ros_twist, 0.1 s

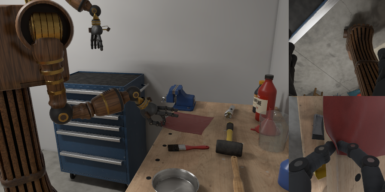R 571 -234 17, 62 -11 -78, 61 -55 57, 0, tips 0 -10 146, 23 102 129, 0 7 148, -23 102 129. L 436 370 377, 0 0 -100, 0 -100 0, 126, tips 0 76 145, 23 -74 147, 0 -74 147, -23 -74 147. Camera -17 -1232 534, 42 86 -30, 89 -45 -3

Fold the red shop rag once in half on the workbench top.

right_twist: {linear: {x: 0.000, y: 0.000, z: 0.000}, angular: {x: 0.00, y: 0.00, z: 0.00}}
right_gripper: {position: 0.000}
right_thumb: {thumb_x: 0.000, thumb_y: 0.012, thumb_z: -0.005}
right_index: {index_x: 0.000, index_y: 0.000, index_z: 0.000}
right_middle: {middle_x: 0.000, middle_y: 0.000, middle_z: 0.000}
right_ring: {ring_x: 0.000, ring_y: 0.000, ring_z: 0.000}
left_twist: {linear: {x: 0.000, y: 0.000, z: 0.000}, angular: {x: 0.00, y: 0.00, z: 0.00}}
left_gripper: {position: 0.126}
left_thumb: {thumb_x: 0.000, thumb_y: 0.000, thumb_z: 0.000}
left_index: {index_x: 0.000, index_y: 0.000, index_z: 0.000}
left_middle: {middle_x: 0.000, middle_y: 0.000, middle_z: 0.000}
left_ring: {ring_x: 0.000, ring_y: 0.000, ring_z: 0.000}
